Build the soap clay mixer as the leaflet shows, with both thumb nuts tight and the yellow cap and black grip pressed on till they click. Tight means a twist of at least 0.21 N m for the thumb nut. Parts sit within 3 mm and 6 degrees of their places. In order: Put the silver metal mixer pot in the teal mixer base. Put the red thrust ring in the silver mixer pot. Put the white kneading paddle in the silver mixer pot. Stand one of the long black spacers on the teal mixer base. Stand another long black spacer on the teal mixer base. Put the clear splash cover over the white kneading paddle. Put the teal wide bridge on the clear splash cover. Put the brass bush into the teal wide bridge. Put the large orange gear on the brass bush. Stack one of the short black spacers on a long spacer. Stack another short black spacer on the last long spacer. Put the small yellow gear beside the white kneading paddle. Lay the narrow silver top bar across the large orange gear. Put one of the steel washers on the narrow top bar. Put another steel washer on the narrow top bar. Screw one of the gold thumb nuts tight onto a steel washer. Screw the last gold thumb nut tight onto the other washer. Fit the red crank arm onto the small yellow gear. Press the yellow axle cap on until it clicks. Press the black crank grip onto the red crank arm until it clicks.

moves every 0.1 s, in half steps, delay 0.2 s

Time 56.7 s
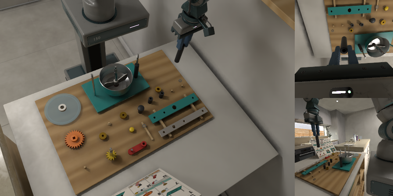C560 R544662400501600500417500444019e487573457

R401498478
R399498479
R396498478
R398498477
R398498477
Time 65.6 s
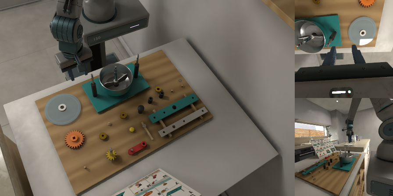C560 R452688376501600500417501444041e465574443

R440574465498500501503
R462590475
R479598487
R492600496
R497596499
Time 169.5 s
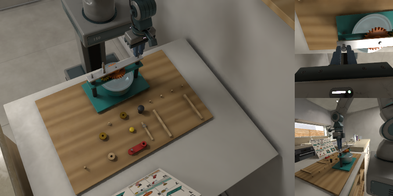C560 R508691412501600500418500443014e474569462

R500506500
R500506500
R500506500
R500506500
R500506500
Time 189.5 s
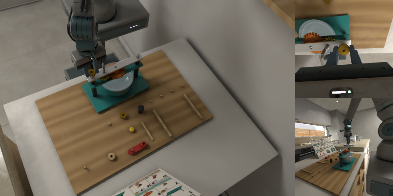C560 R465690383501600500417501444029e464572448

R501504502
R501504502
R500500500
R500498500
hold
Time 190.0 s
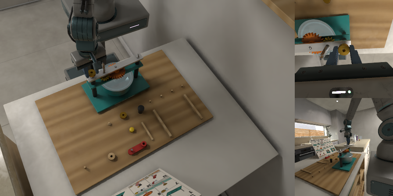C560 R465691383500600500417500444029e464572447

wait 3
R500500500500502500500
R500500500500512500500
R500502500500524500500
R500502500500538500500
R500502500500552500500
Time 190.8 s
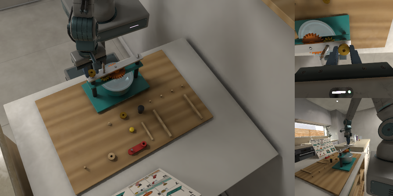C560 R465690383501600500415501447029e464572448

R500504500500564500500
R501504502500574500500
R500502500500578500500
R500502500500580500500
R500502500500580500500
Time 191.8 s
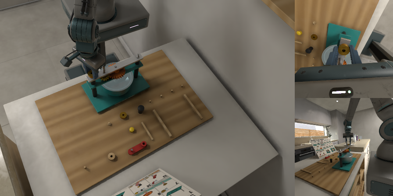C560 R465692384500600500424500565029e470573447

R500502500500580500500
R500502500500580500500
R500502500500580500500
R500504500500580500500
R500504500500578500500
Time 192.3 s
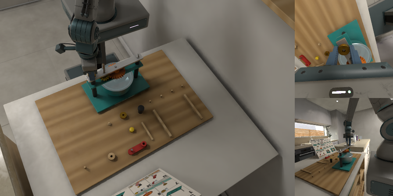C560 R465693384500600500489500599029e474573446

R501504502500578500500
R501502502500580500500
R501502502500580500500
R501502502500572500500
R501504502500560500500
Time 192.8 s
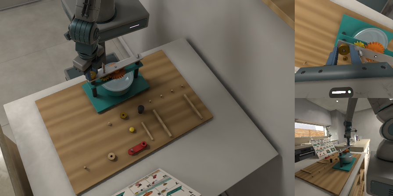C560 R466693383500600500559500581029e478574446

R501502502500544500500
R501502502500532500500
R501502502500518500500
hold
hold
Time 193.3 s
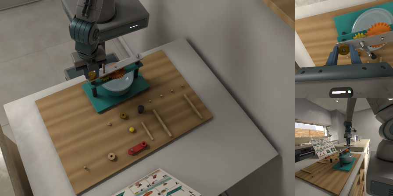C560 R466693383500600499591501541029e482575446

R501502502503500501504
hold
R501502502500498500500
hold
hold
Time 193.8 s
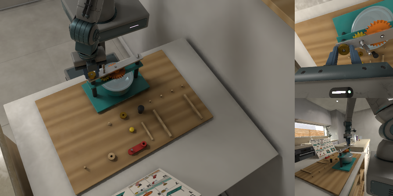C560 R466693383499600500592500538029e483575445

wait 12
R501502502500504500500
R501502502500516500500
R501502502502526499500
R501502502502530499500
R501502502500530500500
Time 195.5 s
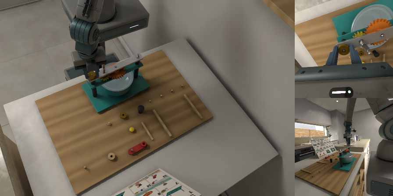C560 R466693383500600500594501533029e483575446

R501502502500530500500
R501502502500530500500
R501502502500530500500
R501502502502530499500
R501502502502530499500
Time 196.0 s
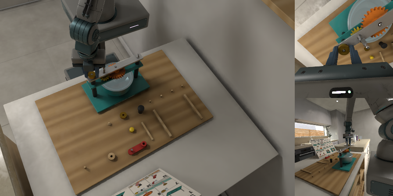C560 R466693383500600500600500505029e486576446

R501502502500530500500
R501502502500530500500
R501502502500530500500
R501502502502530499500
R501502502502530499500
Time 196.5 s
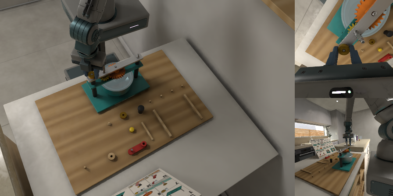C560 R466693383500600500597500476029e489577445

R501502502500526500500
hold
R501502502500504500500
hold
hold
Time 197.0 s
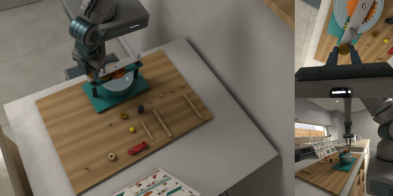C560 R466693383500600500589500454029e498581445

R500500500500500500516
hold
hold
R500500500
hold
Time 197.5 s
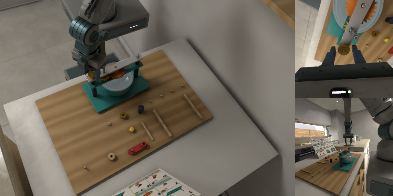C560 R466693383500600500588500453045e500582445

hold
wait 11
R500500500500490500500
R500500500500466500500
R500500500500446500500
R498500501500440500500
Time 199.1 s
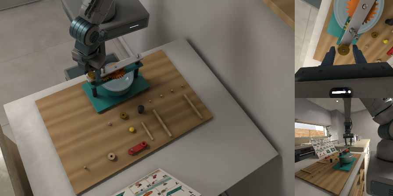C560 R466693383500600500591500459045e499582445

R498500501500438500500
R500500500500438500500
R500500500500438500500
R500498500500438500500
R500498500500440500500
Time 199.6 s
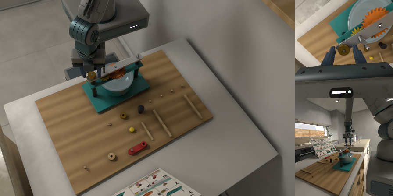C560 R466693383500600500599500515045e492579445

R500500500500440500500
R500500500500438500500
R500500500500438500500
R500500500500440500500
R500500500500440500500
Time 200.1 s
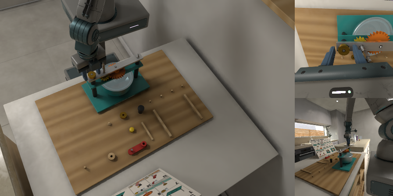C560 R466693383500600500574500567045e486576445

R498500501502438499500
R500500500502438499500
R500500500500438500500
R500500500500438500500
R501500502500440500500
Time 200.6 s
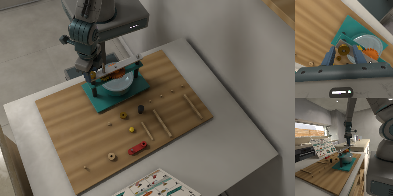C560 R465693384500600500525500597045e481575445

R500500500500440500500
R501500502500438500500
R500498500500438500500
R500500500500440500500
R500500500500438500500
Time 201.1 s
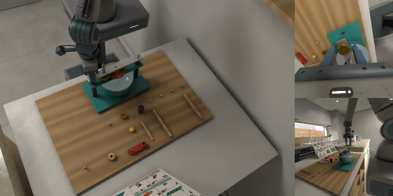C560 R465693384500600500468500595045e477574445

R500500500500438500500
R499500498500440500500
R499500498500440500500
R500500500500448500500
R500500500500472500500
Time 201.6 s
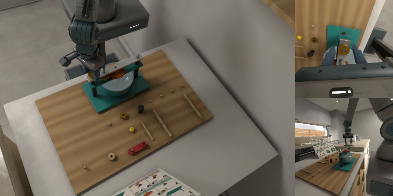C560 R465693383500600500421500562045e473574445

hold
hold
R501500502500500500500
hold
hold
hold
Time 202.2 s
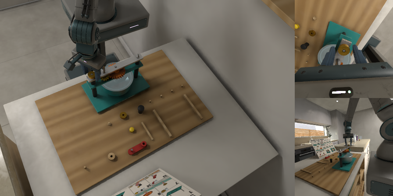C560 R465693383500600500411500546045e472573445

R500500500502500499493
hold
R500500500500500500493
hold
R500498500500500500493
hold
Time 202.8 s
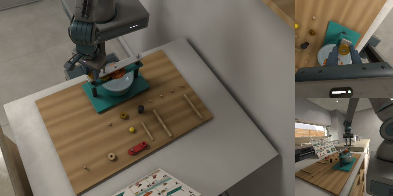C560 R465693383500600500411500546031e472574445

hold
hold
R500500500500500500493
R500500500500500500504
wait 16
R500500500500512500500
R500500500500544500500
R500500500500570500500
R499500498500578500500
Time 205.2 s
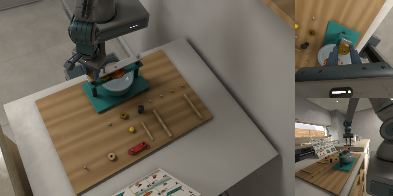C560 R465693384500600501413500549029e472574445

R499500498500580500500
R499500498498580501500
R500500500498580501500
R500500500500578500500
R500500500500578500500
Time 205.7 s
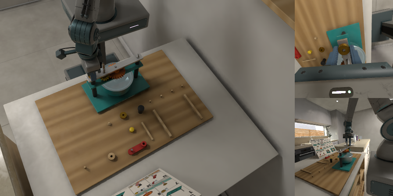C560 R465693384500600500466500594029e476574445

R500500500500580500500
R500500500500580500500
R500500500500580500500
R500500500500580500500
R500500500500578500500
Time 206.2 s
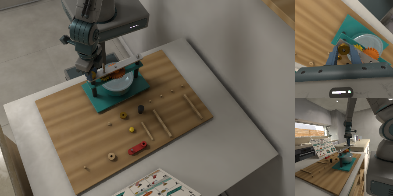C560 R466694383500600500538500592029e481575445

R500500500500578500500
R500500500500580500500
R500500500500580500500
R498500501500580500500
R498500501500580500500
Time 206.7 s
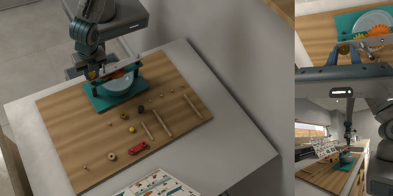C560 R466694383500600500591500542029e488577445

R498500501500578500500
R500500500500578500500
R500500500500568500500
R500498500500538500500
hold
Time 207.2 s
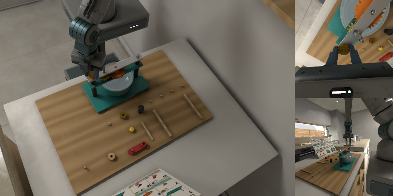C560 R466694383500600499595500469029e497580445

hold
R500500500500500500516
hold
hold
hold
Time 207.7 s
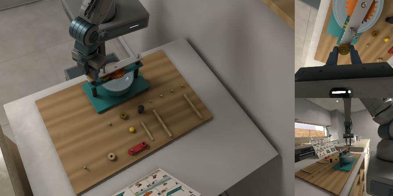C560 R466694383500600499588500453031e499582444

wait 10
R500500500500490500500
R500500500500466500500
R498500501500446500500
R498498501500440500500
R501500502500438500500
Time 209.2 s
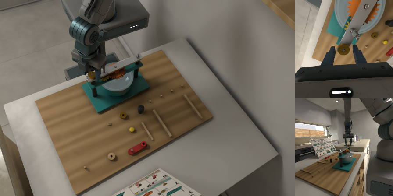C560 R466694383500600499593500464045e498581445

R503500501500438500500
R500500500500438500500
R500498500500440500500
R500500500500440500500
R500500500500438500500
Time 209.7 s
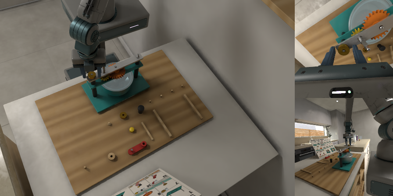C560 R466694383500600499598500521045e491578445

R498500501500438500500
R498500501500440500500
R500500500500440500500
R502500499500438500500
R500498500500438500500
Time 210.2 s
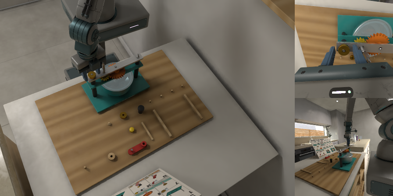C560 R466694384500600500571500571045e485576445

R500498500502438499500
R500500500502438499500
R500502500500440500500
R500500500500440500500
R501498502500438500500
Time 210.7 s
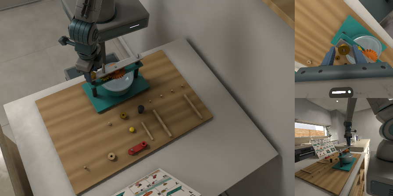C560 R465693384501600500520500598045e480575445

R500500500500438500500
R500500500500438500500
R500500500500440500500
R500500500500440500500
R500500500500438500500
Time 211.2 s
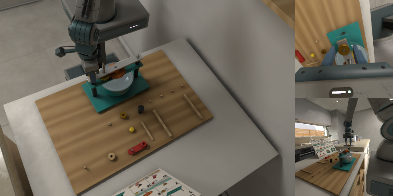C560 R465694384500600500463500593045e476574445

R500500500500438500500
R500500500500438500500
R498500501500448500500
R498500501500472500500
R500500500
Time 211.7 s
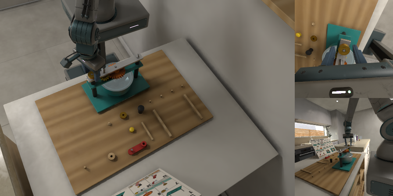C560 R465694383500600500418500557045e473574445

hold
hold
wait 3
R500500500500500500493
hold
R500500500500500500493
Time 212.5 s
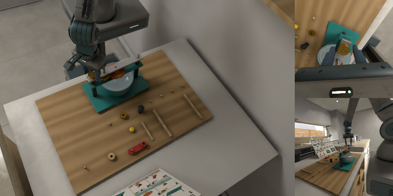C560 R465694383500600500412500547045e472574445

hold
R500500500500500500493
hold
hold
hold
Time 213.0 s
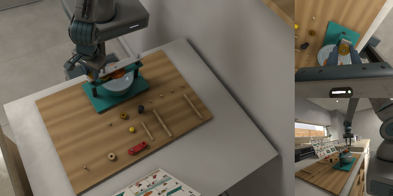C560 R465694383500600500412500547029e472574445

R500500500500500500493
R500500500500500500504
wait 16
R500500500500512500500
R500500500500544500500
R500500500500570500500
R500500500500578500500
R500500500500578500500
R500500500500580500500
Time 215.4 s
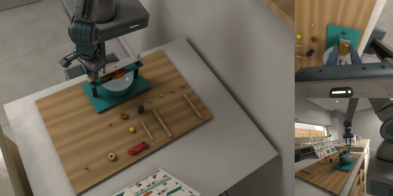C560 R465694383500600500429500570029e474574445

R500500500500580500500
R500500500500580500500
R500500500500580500500
R500500500500580500500
R500500500500578500500
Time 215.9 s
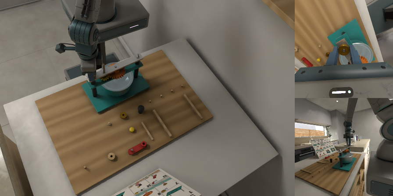C560 R465694384500600500495500600029e478575445

R500500500500578500500
R500500500500580500500
R500500500500580500500
R500500500500580500500
R500500500500580500500
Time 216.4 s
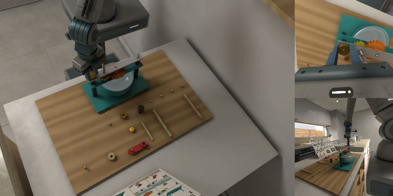C560 R466694384500600500564500577029e484576445

R500500500500578500500
R500500500500578500500
R500500500500580500500
R500500500500580500500
R500500500500580500500
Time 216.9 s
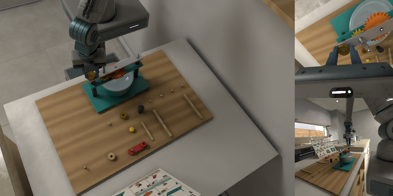C560 R466694383500600500599500513029e491578445

R500500500500566500500
R500500500500536500500
hold
hold
R500500500500500500516
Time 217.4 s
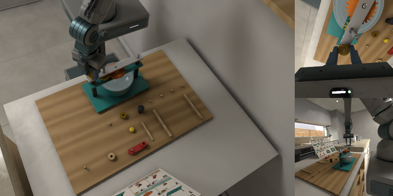C560 R466694383500600500589500454029e499582445

hold
hold
hold
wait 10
R500500500500490500500
R500500500500466500500
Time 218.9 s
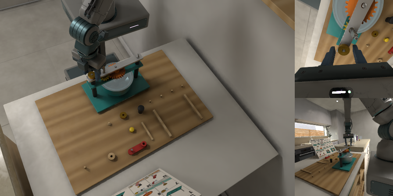C560 R466694383500600500588500453045e499582444

R500500500500446500500
R498498501500440500500
R500500500500438500500
R500500500500438500500
R500500500500438500500
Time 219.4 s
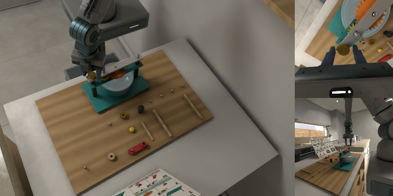C560 R466694383500600500599500485045e495580445

R500500500500440500500
R500500500500440500500
R500498500500438500500
R498498501500438500500
R498500501500440500500
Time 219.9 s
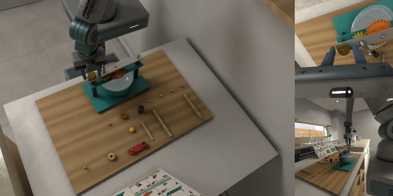C560 R466694383500600500591500542045e488577445

R500500500500440500500
R500500500500438500500
R500500500500438500500
R500500500502438499500
R502500499502438499500
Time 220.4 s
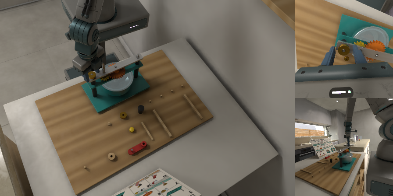C560 R466694384500600500553500585045e483576445

R502500499500440500500
R500500500500440500500
R499500503500438500500
R498500501500438500500
R500500500500438500500
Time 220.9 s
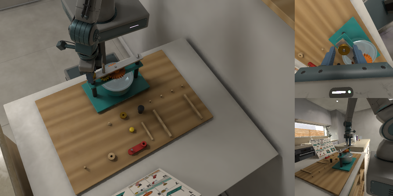C560 R465694384500600500497500600045e479575445

R500500500500440500500
R500500500500440500500
R500500500500438500500
R500500500500438500500
R500500500500438500500
